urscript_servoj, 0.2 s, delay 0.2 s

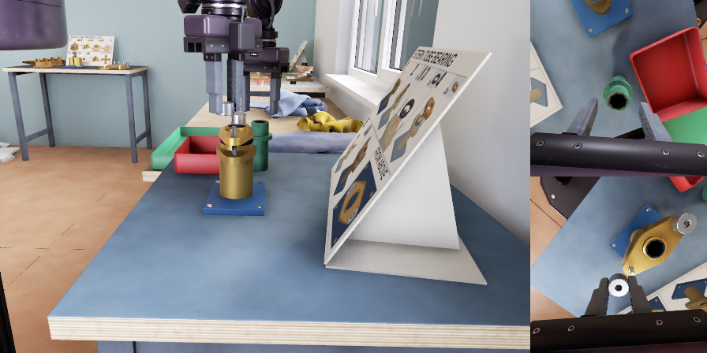R joints 117 24 -115 111 -69 18 -143, 425 -71 180, 0 0 -100, 66 75 -1, 26. L joints 119 35 -130 106 -62 16 -144, 477 186 137, 0 0 -100, -86 51 0, 58. Torso joints 750. Base. Camera 474 -697 273, 2 95 -31, 100 -1 2
servoj([2.0450, 0.4206, -1.9999, 1.9448, -1.2086, 0.3179, -2.4974]) # right
rq_move(195) # right
servoj([2.0711, 0.6111, -2.2712, 1.8447, -1.0811, 0.2822, -2.5207]) # left
rq_move(121) # left
set_torso([0.750])
set_base([0.000, 0.000, 0.0000])

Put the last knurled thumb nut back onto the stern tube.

servoj([2.0081, 0.3359, -2.0180, 1.8620, -1.1740, 0.3071, -2.6023]) # right
rq_move(255) # right
servoj([2.0602, 0.6145, -2.2770, 1.8429, -1.0750, 0.2654, -2.5018]) # left
set_base([0.000, 0.000, -0.0001])
